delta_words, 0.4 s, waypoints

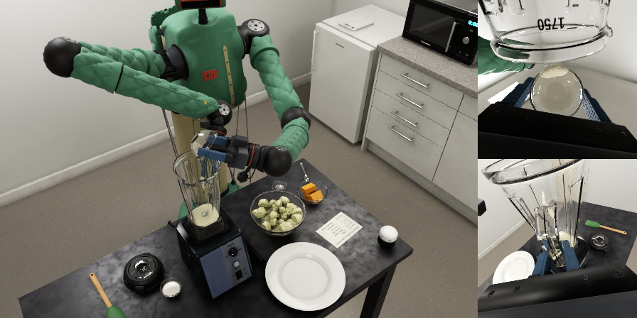R -134 909 976, -17 50 -85, -98 0 19, 23. L -127 720 887, -96 -28 6, 2 -27 -96, 90. Camera 1267, -3 66 75, 100 4 0

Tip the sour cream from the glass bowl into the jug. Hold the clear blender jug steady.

R right 0 tipaway 0 close 13 L right 0 close 15
